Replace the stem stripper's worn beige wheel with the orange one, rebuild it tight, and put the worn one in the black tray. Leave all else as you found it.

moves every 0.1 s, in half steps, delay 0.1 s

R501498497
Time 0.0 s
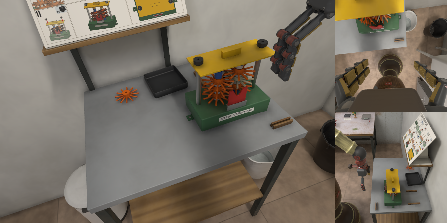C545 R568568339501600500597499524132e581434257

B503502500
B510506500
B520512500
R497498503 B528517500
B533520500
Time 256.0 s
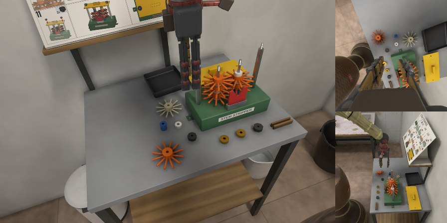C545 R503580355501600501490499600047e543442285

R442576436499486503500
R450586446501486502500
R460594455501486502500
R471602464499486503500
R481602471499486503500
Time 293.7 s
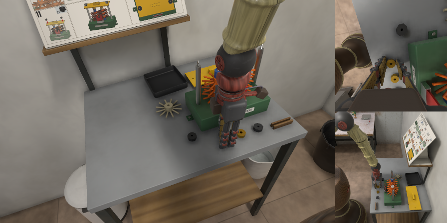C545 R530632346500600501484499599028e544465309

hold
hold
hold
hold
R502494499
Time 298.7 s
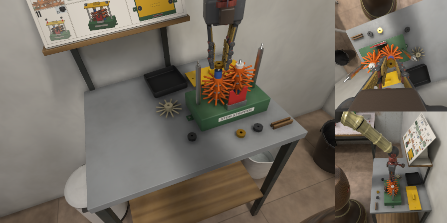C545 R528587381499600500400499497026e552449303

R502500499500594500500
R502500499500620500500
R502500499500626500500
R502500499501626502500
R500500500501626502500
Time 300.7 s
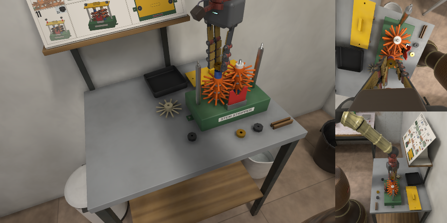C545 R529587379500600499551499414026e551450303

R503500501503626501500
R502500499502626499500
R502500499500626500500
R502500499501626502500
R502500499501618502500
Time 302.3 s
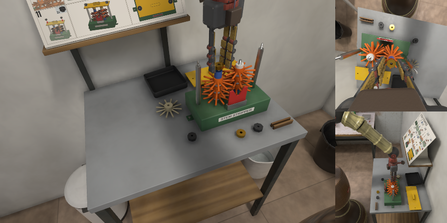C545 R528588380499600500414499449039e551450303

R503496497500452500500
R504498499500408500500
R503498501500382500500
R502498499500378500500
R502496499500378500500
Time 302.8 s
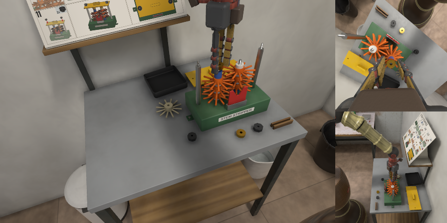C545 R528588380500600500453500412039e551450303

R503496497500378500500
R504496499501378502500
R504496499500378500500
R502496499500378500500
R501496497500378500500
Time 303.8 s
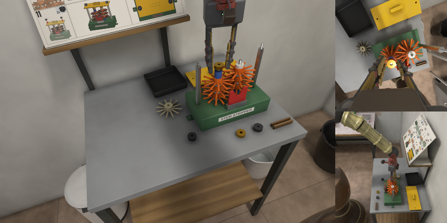C545 R529587380500600500599500512039e552450303

R502496499500378500500
R504496499500378500500
R503496497502378499500
R502496499502378499500
R501496497500376500500
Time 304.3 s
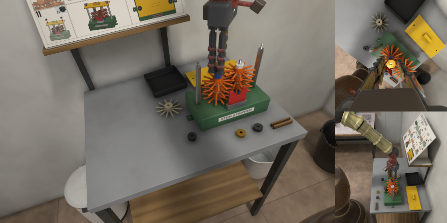C545 R529587381500600501535499594039e552450303

R502496499500376500500
R502496499500378500500
R504496499500378500500
R504496499500386500479
R504496499501426502500
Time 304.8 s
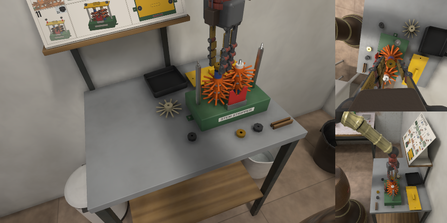C545 R528587381500600501433500574039e552450303

hold
R501498497500496500500
hold
Re496498512
R502496499
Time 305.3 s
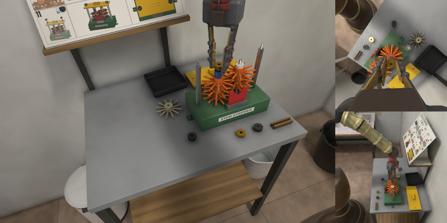C545 R528587381500600500413500548027e552450303

hold
hold
hold
R502496499501508502500
R502498499501548502500
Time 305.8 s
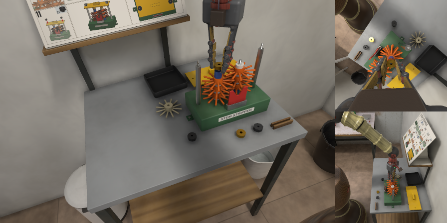C545 R528587381500600500413500549026e551450303

R502498499500594500500
R502498499500618500500
R502498499501622502500
R502498499501622502500
R502498499500622500500
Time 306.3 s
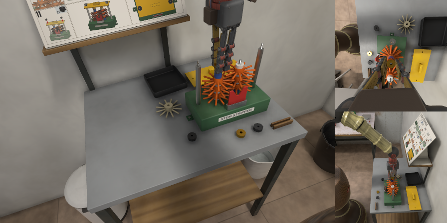C545 R529587381500600501470499595026e552450303

R502498499500622500500
R502496499500622500500
R502496499501624502500
R502498499501624502500
R502498499500622500500
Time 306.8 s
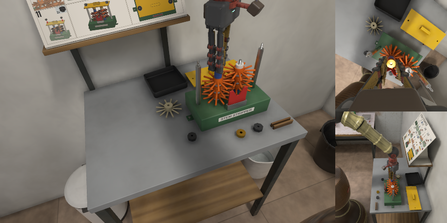C545 R529587381501600500571500571026e552450303

R502498499500622500500
R502498499500622500500
R502498499500622500500
R502498499500622500500
R502498499500624500500
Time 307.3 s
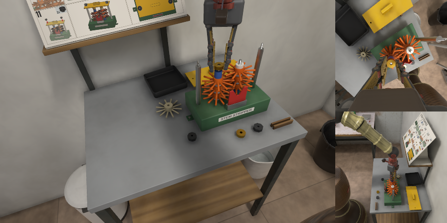C545 R529587380501600499595499470026e552450303

R502498499500624500500
R502496499500622500500
R502496499500622500500
R502498499500622500500
R502496499500622500500
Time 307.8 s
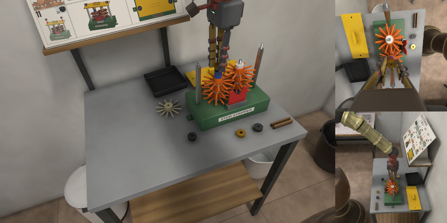C545 R529587379500600499517499402026e552450303

R502496499500622500500
R502496499500624500500
R502496499500616500515
R502496499500574500512
R502496499500530500500
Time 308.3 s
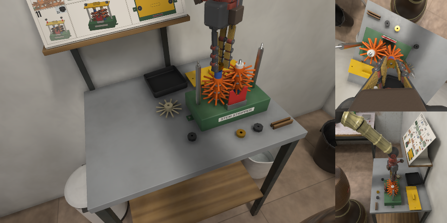C545 R528587380499600500422499438026e552450303

hold
Re497498510
hold
R503498497
hold
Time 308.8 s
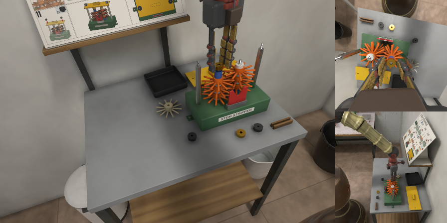C545 R528587380499600500414499449038e551450303

hold
hold
R501496497500452500500
R503496497500402500500
R503496497500378500500
R504496499500378500500
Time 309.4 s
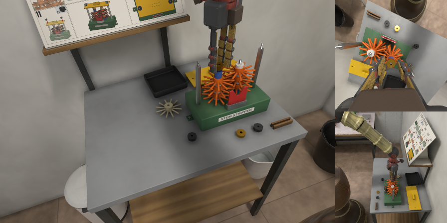C545 R528587380500600500435499424038e551450303

R502496499500378500500
R502496499501378502500
R501498497500378500500
R503498497500378500500
R503498497500378500500
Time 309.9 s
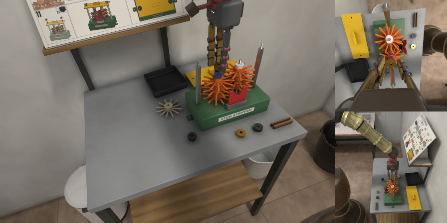C545 R529587379500600500537500407038e552450303

R504496499500378500500
R502496499500378500500
R502496499500378500500
R502498499500378500500
R504496499500378500500
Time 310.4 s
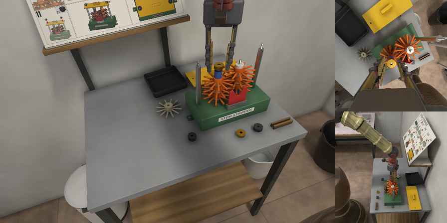C545 R529587380501600500600499490038e552450303

R504496499500378500500
R502496499500378500500
R502498499500378500500
R501498497500378500500
R501496497502378499500
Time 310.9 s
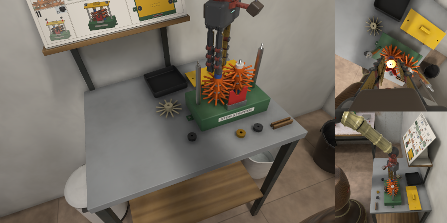C545 R529587381501600500555500584038e552450303

R501496497503376501500
R502496499500376500500
R504496499500378500500
R502496499500378500500
R504496499500386500479
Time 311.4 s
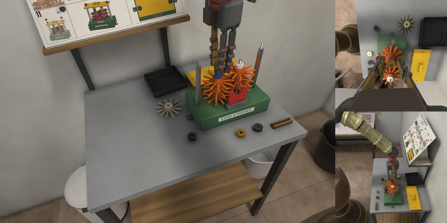C545 R528587381500600501450499587038e551450303

R504496499500426500500
hold
R501496497
hold
hold
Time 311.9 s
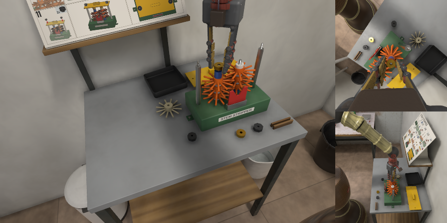C545 R528587381500600500413499549030e552450302

hold
hold
hold
hold
R504496499500506500500
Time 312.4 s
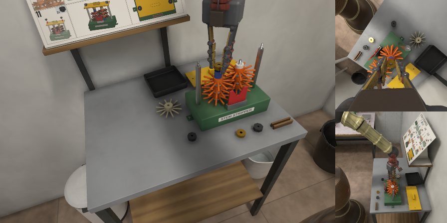C545 R528587381500600501413499549026e552450302

R504496499500548500500
R504496499500592500500
R504496499500616500500
R504498499500622500500
R503496497500624500500
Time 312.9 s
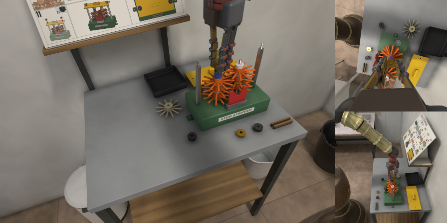C545 R528587381500600501450499587026e552450302

R503496497500622500500
R503498497500622500500
R503498497500622500500
R503498497500622500500
R503498497500622500500
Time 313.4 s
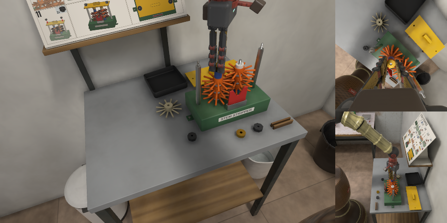C545 R529587381501600500554499584026e552450302

R502498495501624502500
R502498495501624502500
R502498495500622500500
R501498497498622501500
R501498497498622501500
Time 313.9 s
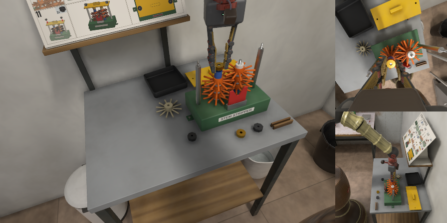C545 R530587380501600500600499491026e552450302

R501498497500622500500
R499498498500622500500
R499498498501622502500
R499500498501622502500
R499500498501622502500
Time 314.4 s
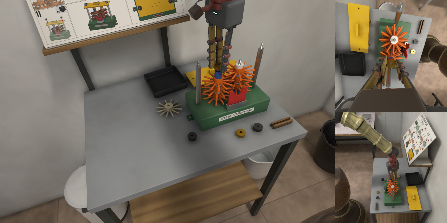C545 R529587379500600500538500408026e552450302

R499500498501624502500
R499500498501624502500
R499500498500622500500
R502500499500614500514
R502498499501574502512
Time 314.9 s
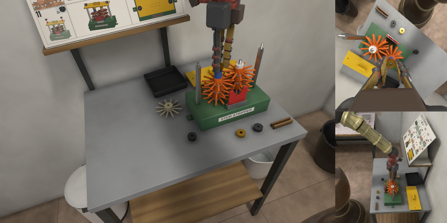C545 R528587380500600500435500424026e552451302

R502498499501530502500
hold
hold
hold
hold
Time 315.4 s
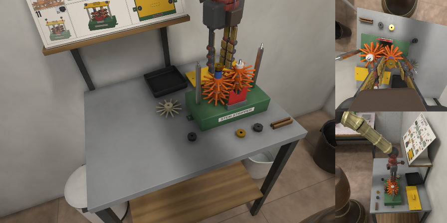C545 R528588380499600500414499449040e552451302

hold
hold
hold
hold
R504498499500452500500
R504498499502404499500
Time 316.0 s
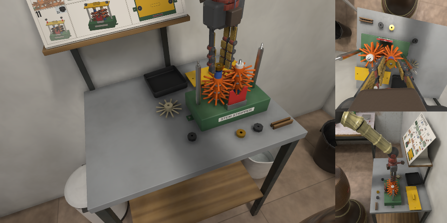C545 R528588380499600500415499447038e552451302

R504496499502378499500
R501496497500378500500
R501496497500378500500
R502496499500378500500
R503496501500378500500
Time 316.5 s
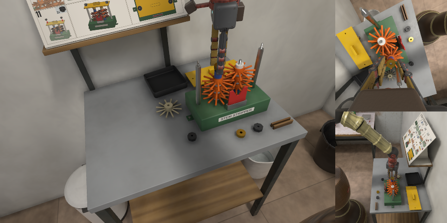C545 R528588379500600500506500400038e552451302

R502496499500378500500
R504498499500378500500
R503496497500378500500
R501496497500378500500
R501496497500378500500
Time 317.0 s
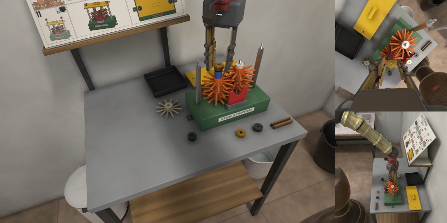C545 R529588380500600500591500459038e552451302

R502498499500378500500
R504498499500378500500
R504496499502376499500
R504496499502376499500
R502496499500378500500
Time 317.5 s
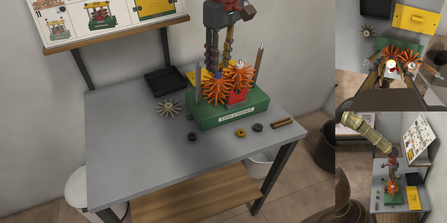C545 R529588381501600501578499562038e552451302

R502496499500378500500
R502496499500378500500
R503498497500378500500
R503498497500378500500
R501496497500378500500
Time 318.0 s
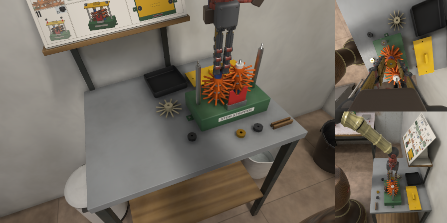C545 R529588381500600500481500598038e552451302

R502496499502378499500
R502496499500386500479
R503496497500426500500
hold
R503498497501496502500
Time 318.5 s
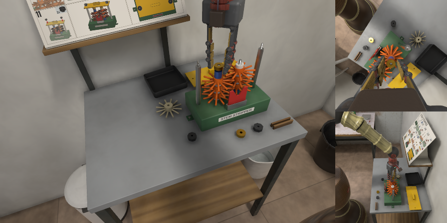C545 R528587381500600501413500549038e552451302

hold
R504496499500500500500
hold
hold
hold
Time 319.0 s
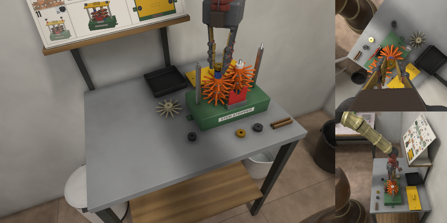C545 R528588381500600501413499548026e552451302

hold
R503496497500508500500
R504496499500548500500
R504496499500594500500
R504496499500618500500
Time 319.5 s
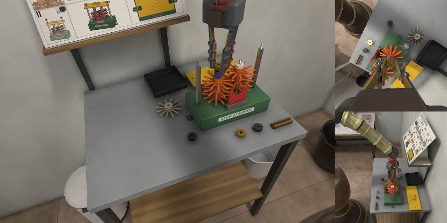C545 R528588381500600501425499566026e552451302

R504496499500622500500
R504496499500624500500
R501496497500624500500
R501496497500624500500
R501496497501624502500
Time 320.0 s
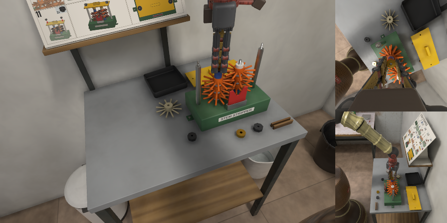C545 R529588381501600501524499597026e552451302

R501496497501624502500
R501496497501622502500
R502496499500622500500
R502496499500622500500
R502496499501622502500
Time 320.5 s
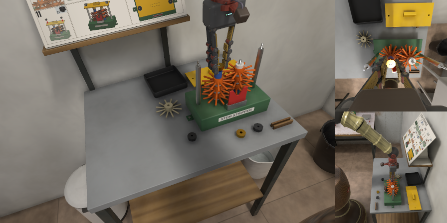C545 R530588380501600500597499524026e552451302

R502496499501622502500
R502496499501622502500
R502496499501622502500
R502496499501624502500
R502496499501624502500
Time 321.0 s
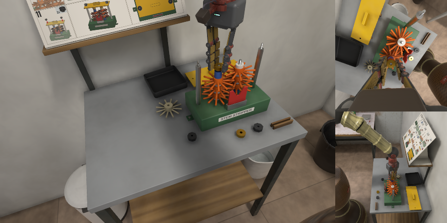C545 R529588379500600500566499425026e552451302

R502496499501622502500
R502496499500622500500
R502496499500622500500
R502496499500622500500
R502496499501622502500
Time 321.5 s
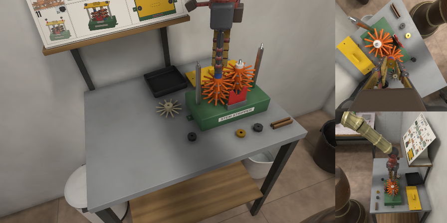C545 R528588380500600499464499407026e552451302

R502496499503616501514
R502496499500574500512
R502496499500530500500
hold
hold
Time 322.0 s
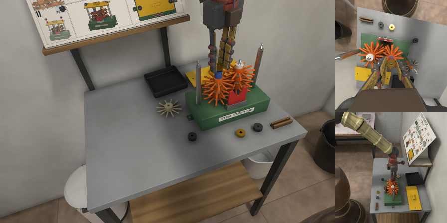C545 R528588380499600500414499449032e552451302

hold
hold
hold
R504496499500452500500
R504496499500404500500
R502496499500382500500
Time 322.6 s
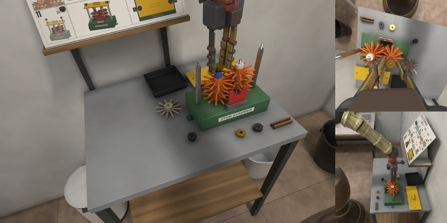C545 R528588380499600500420499439038e552451302

R501498497500380500500
R501498497500380500500
R503498497500380500500
R504496499500380500500
R504498499500380500500
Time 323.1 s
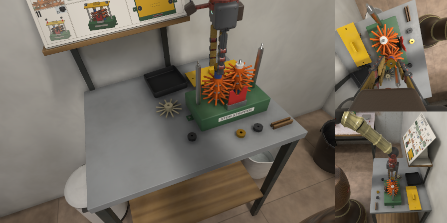C545 R528588379500600499514500401038e552451302

R504498499500380500500
R503498497500380500500
R501496497500380500500
R502496499500380500500
R502496499500380500500
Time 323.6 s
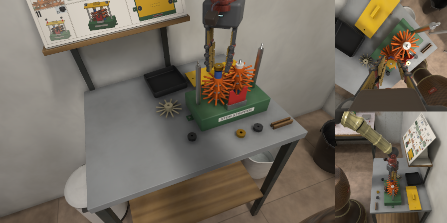C545 R529588380501600500594499465038e552451302

R504498499500380500500
R504496499500380500500
R504496499500380500500
R502496499500380500500
R503498497500380500500
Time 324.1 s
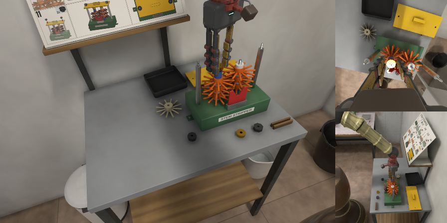C545 R529588381501600500575499566038e552451302

R503498497500380500500
R504496499500380500500
R502496499500380500500
R499496498500388500479
R501496497501428502500
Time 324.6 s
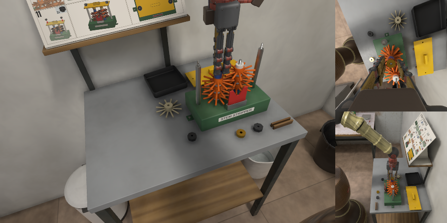C545 R529588381500600500478500598038e552451302

R502496499501472502500
R504496499
hold
hold
hold
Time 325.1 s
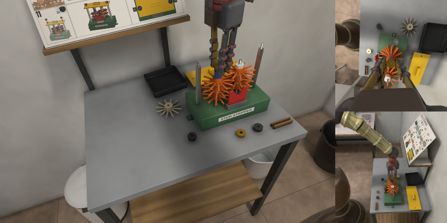C545 R528588381499600501449499586028e552451302

hold
hold
hold
R501496497500506500500
R501496497500544500500
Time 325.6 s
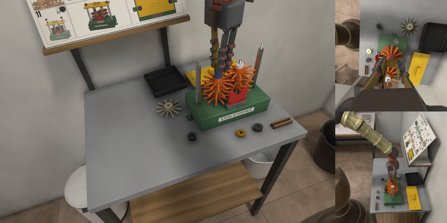C545 R528588381500600501449499586026e552451302

R503496497500586500500
R503496497500610500500
R502496499500612500500
R502498499500612500500
R502498499500614500500
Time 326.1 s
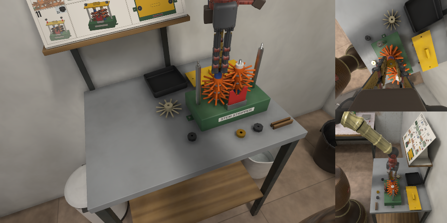C545 R529588381500600501516499599026e552451302

R501498497501614502500
R501498497501614502500
R502498499501614502500
R502498499500614500500
R502498499500614500500
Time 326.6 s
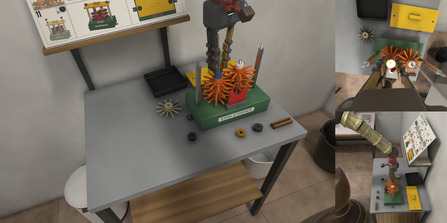C545 R530588380501600500592499538026e552451302

R502498499501614502500
R502498499501614502500
R502498499501614502500
R502498499500614500500
R502498499500614500500
